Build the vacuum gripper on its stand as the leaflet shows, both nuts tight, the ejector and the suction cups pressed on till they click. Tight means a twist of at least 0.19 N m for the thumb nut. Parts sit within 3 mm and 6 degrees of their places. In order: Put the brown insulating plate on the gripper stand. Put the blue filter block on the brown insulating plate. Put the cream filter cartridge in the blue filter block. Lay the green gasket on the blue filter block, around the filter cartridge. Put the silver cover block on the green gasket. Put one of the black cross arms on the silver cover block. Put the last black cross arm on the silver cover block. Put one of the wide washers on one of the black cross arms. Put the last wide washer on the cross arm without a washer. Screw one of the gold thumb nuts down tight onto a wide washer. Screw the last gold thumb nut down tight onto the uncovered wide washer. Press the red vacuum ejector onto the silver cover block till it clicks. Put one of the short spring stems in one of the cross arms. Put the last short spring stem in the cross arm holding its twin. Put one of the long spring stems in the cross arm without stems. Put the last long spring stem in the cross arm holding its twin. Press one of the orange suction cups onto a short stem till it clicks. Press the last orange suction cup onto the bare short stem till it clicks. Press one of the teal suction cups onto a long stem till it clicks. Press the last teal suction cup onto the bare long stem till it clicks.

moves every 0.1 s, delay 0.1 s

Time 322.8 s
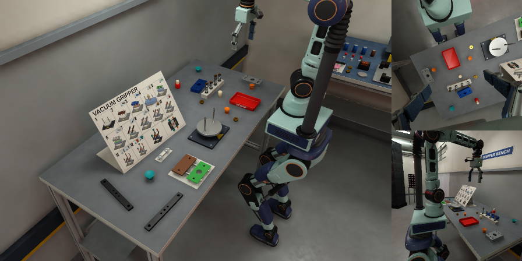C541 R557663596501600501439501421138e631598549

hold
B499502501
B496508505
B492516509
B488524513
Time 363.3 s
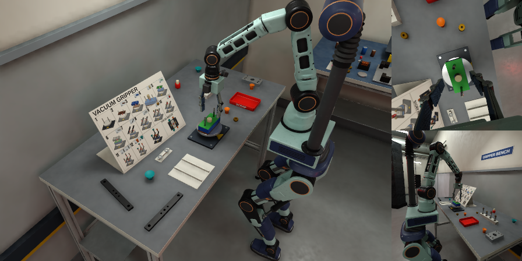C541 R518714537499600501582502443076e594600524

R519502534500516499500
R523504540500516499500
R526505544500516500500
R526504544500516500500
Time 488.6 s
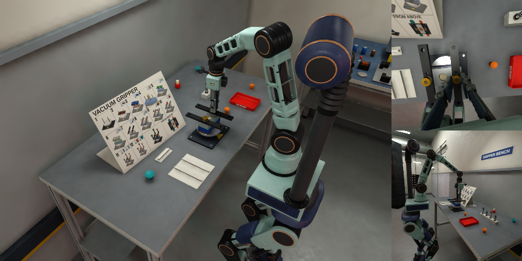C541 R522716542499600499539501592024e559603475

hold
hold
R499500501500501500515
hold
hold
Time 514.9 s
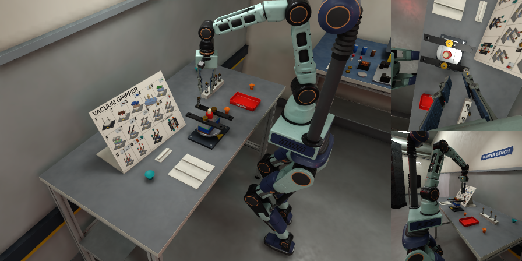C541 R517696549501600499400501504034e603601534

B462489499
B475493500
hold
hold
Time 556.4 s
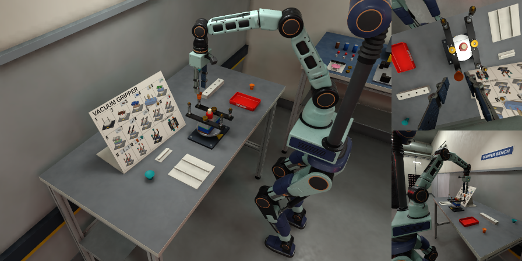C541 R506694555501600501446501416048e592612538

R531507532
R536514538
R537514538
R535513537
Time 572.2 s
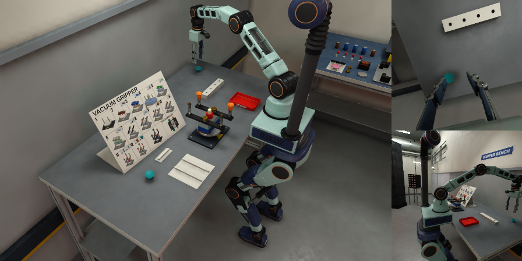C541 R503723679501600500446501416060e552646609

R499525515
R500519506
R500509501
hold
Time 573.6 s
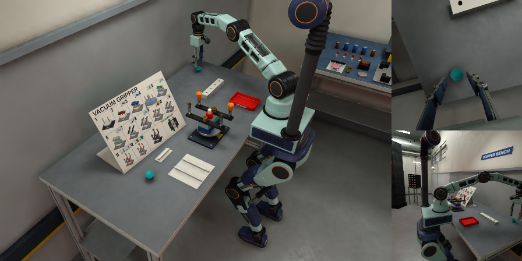C541 R504733685501600501446501416060e552652612

R502522497
R501524498
R500518499
R500510500
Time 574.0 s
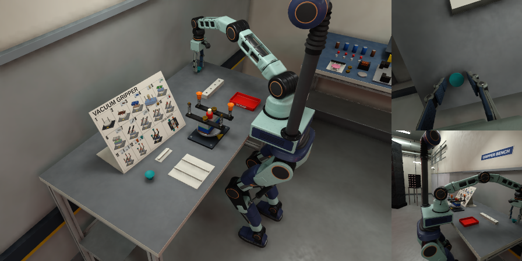C541 R504742684501600501446501416060e551653612

R500504500
hold
hold
R500499500500500500460
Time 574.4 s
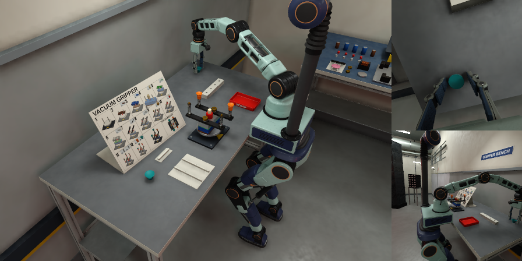C541 R504743684501600501446501416060e551653612

R500500500500500500460
R500500500500500500460
R500500500500500500460
R500500500500500500490
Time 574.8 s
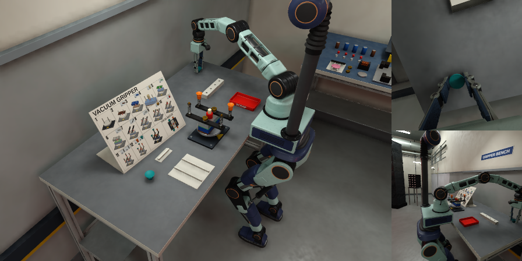C541 R504743684501600501446501416039e551653612

R500500500500500500490
R500500500500500500490
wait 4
R500488497
R500475492
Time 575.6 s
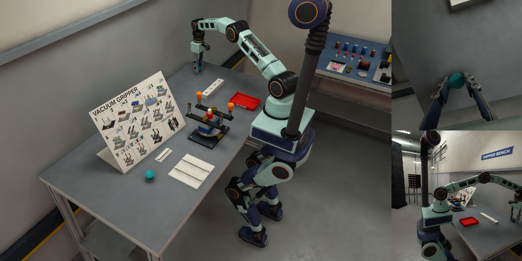C541 R504743684501600501446501416039e552652612

R499470478
R497474465
R496479456
R497483451
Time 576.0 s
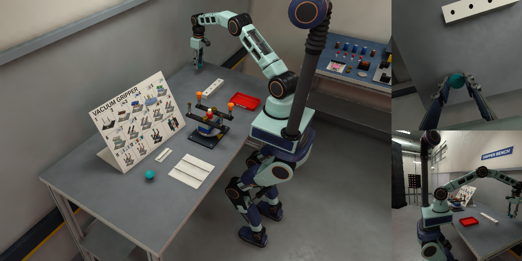C541 R503731672500600502446502416039e553635601

R497485449
R497485448
R497484449
R496483449
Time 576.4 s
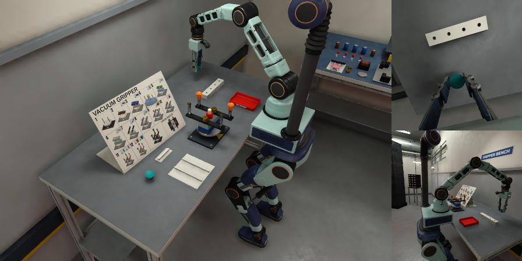C541 R502725650500600502446502416039e557620586

R496483449
R496483449
R495484449
R493483448
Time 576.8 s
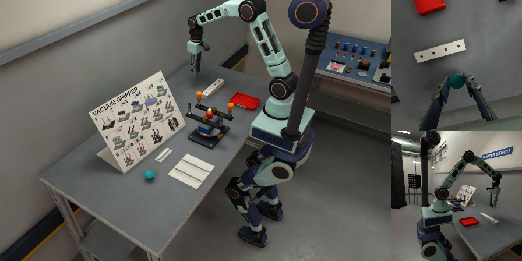C541 R500717627500600502446502416039e562611573

R494482449
R496480450
R497482450
R497484451
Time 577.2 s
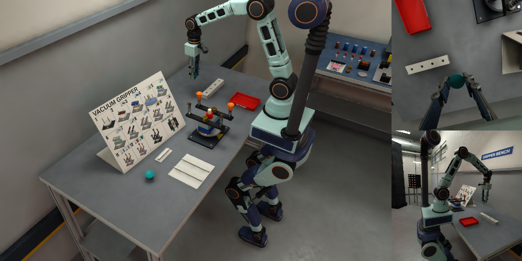C541 R497709605501600502446502416039e568605561

R496485451
R497485450
R497485450
R496484449
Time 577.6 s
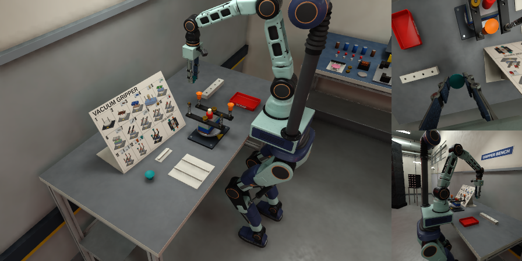C541 R496702583501600502446502416039e574602553

R497484450
R498484451
R498483451
R496483451
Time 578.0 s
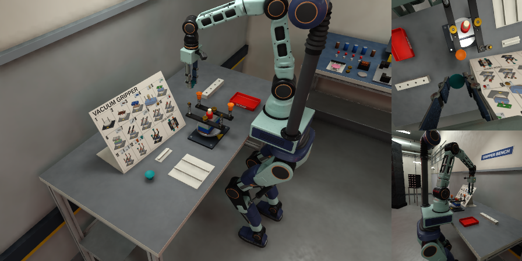C541 R494695561501600502446502416039e578600548

R496483450
R495485452
R496496461
R497508472
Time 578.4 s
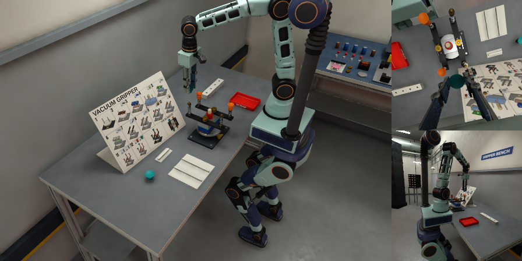C541 R492688540501600502446502416039e578600545

R499516485
R500517494
R500511499
hold
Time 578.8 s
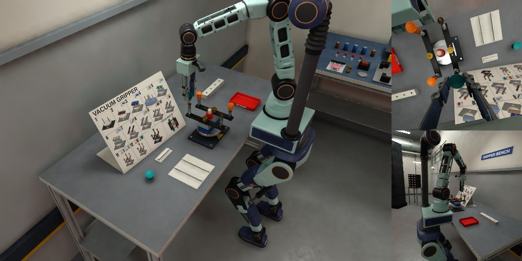C541 R492695534501600501446502416039e576601545

hold
hold
R500502501
R501503501
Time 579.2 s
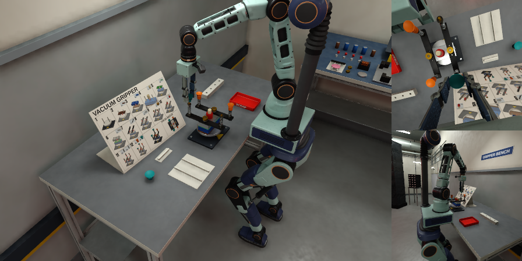C541 R492695534501600501446501416039e576601545

R501504501
R501504501
R501505501
R500505500
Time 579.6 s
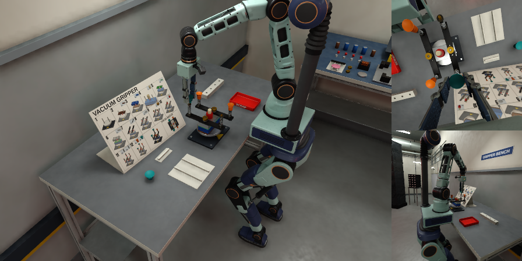C541 R492697535501600501446501416039e576601545

R500503500
hold
hold
R500502500
R500504500
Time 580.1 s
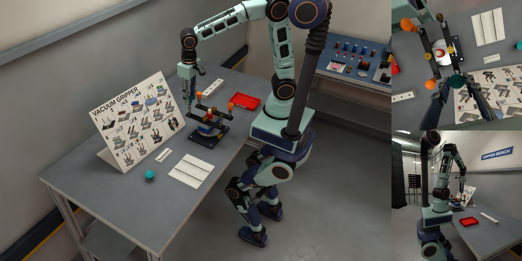C541 R492698535501600501446501416039e575601545

R500505500
R500505500
R500505500
hold
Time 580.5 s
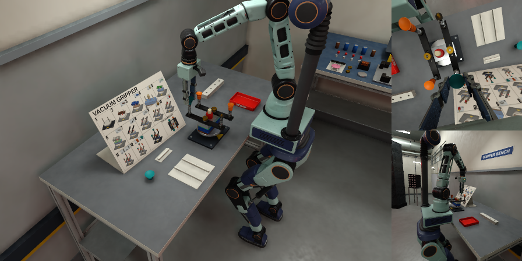C541 R492699535500600501446501416039e575601545

hold
R500502500
R500498500
R500495501
R501492501
hold
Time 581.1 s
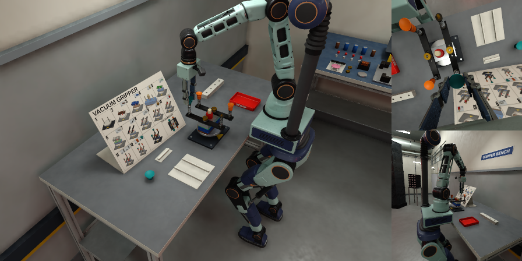C541 R492697534501600500446501416039e576601545

R501498501
hold
hold
R501504501
R501508500
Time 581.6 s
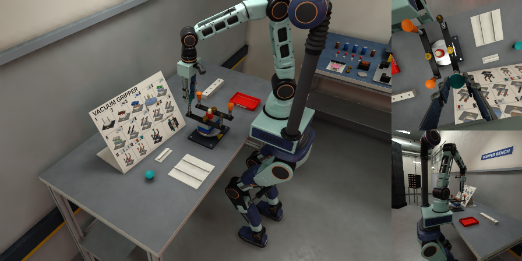C541 R492697535500600500446500416039e576601545

hold
R500502501501500499516
hold
R500500500
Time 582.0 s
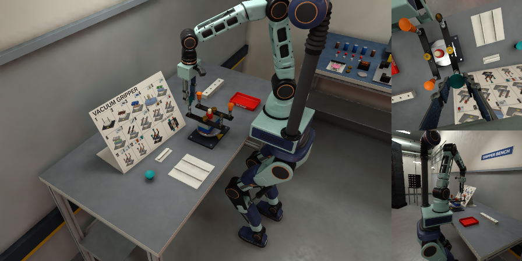C541 R492699535501600501446501416044e575601545

hold
hold
hold
R500487499
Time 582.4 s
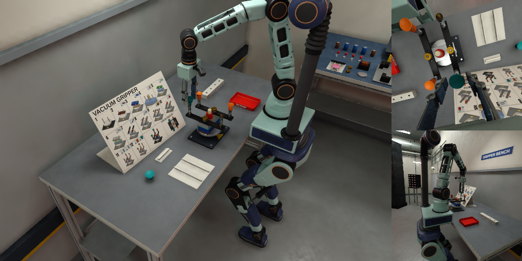C541 R492699535501600501446501416055e575601545

R499475497500500500505
R495474490
R489483481
R481498469500500500500
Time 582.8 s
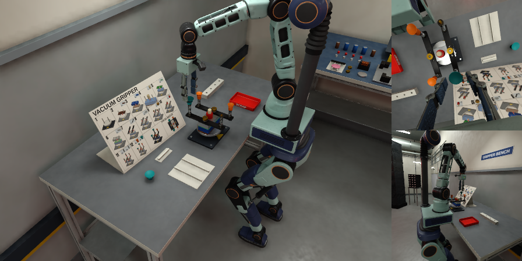C541 R491689532501600501446501416060e575601544

R476510461
R474516456
R474518454
R475517454
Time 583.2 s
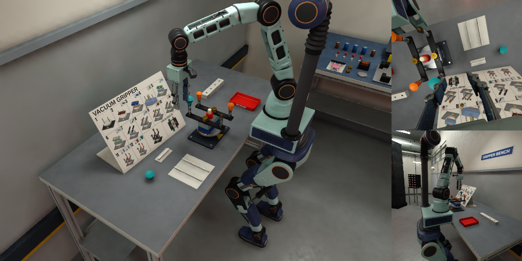C541 R480694515501600501446502416060e560607539

R474516453
R473516454
R474516454
R475515454
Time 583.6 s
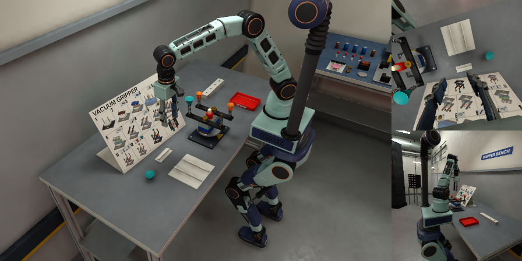C541 R468701494502600502446502416060e545618530

R475515454
R475518454
R476522456
R478531461
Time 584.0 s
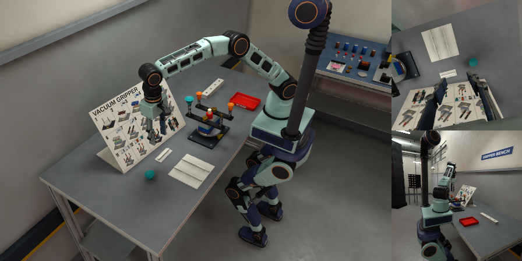C541 R458708474502600501446502416060e532636516

R482540469
R486544479
R491543488
R495534496
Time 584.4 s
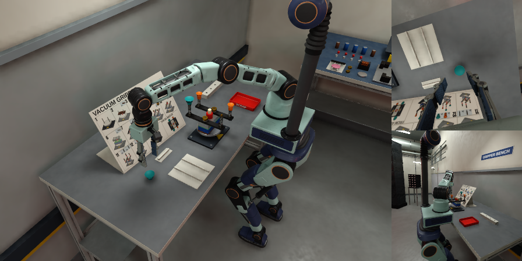C541 R451725462502600502446502416060e525653508

R499523500
R500511501
hold
hold
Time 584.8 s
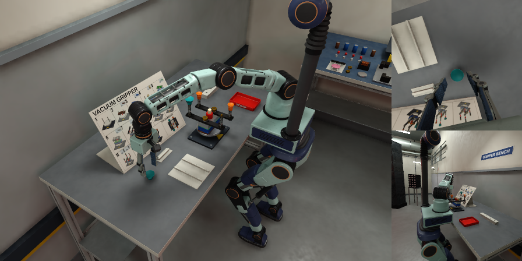C541 R450734462501600501446501416060e524654508

R500511499
R500523499
R500525499
R500519500
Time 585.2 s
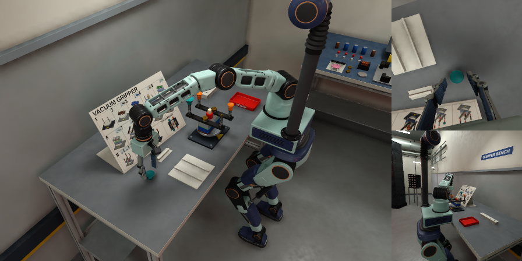C541 R450740462501600501446501416060e524656508

R500510500
hold
hold
R500500500500500500460
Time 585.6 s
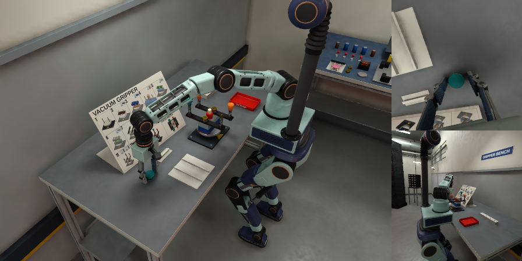C541 R450744461501600501446501416060e523657507

R500500500500500500460
R500500500500500500460
R500500500500500500460
R500500500500500500490
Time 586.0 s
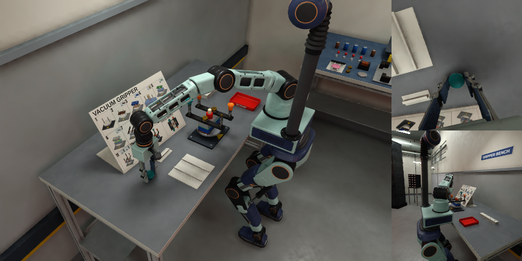C541 R450744462501600501446501416040e523657507

R500500500500500500490
R500500500500500500490
hold
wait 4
Re496502509
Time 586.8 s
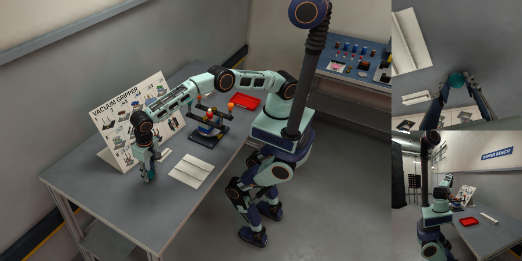C541 R450744462501600501446501416039e523657507

Re493504514
Re493505513
R500501500e493506512
Re493507512
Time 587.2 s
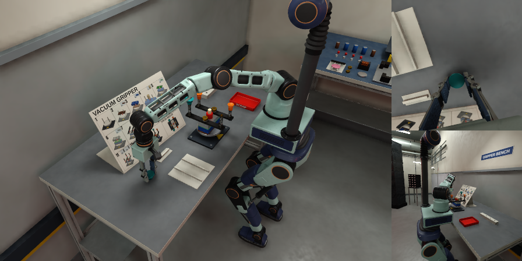C541 R450744461501600501446501416039e520659513

Re494507511
Re494509511
Re494510510
Re494511510
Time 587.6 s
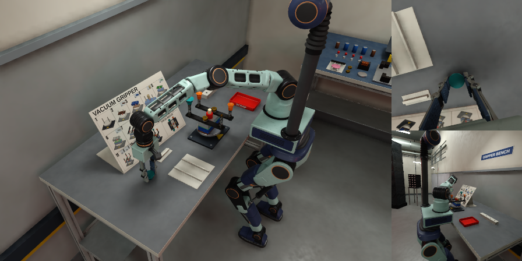C541 R450744462500600501446501416039e517663517

R501497500e494510510
R502485501
R507472505
R520466513
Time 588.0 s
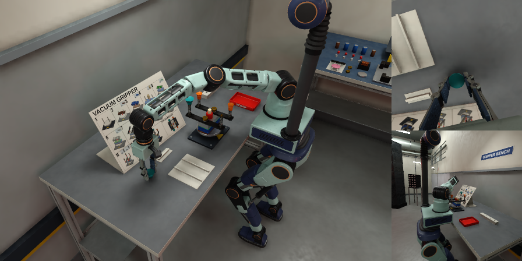C541 R451737462501600501446501416039e517661522

R531469523
R538471527e513455546
R542472527e517459544
R543474527
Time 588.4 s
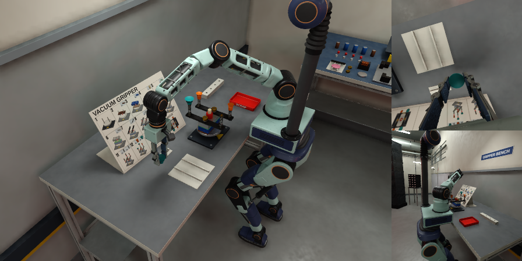C541 R467724473499600501446500416039e523641541

R541475527
R540474527
R542473527e532468530
R542473527e535470528
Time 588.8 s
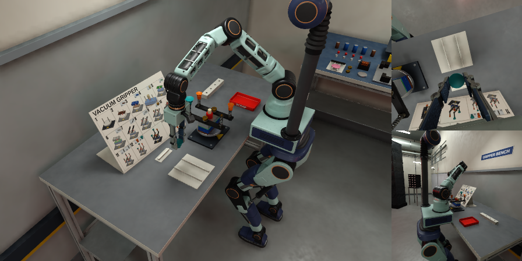C541 R485713484499600501446500416039e536624555

R541473528e539471525
R542472527e544472523
R542471528e549473520
R542472527e551476518
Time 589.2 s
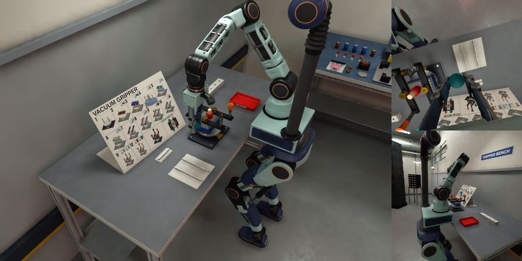C541 R503701496499600500446500416039e557611565

R541474527e550481518
R541476527e545489523
R539479525e535498529
R532489521
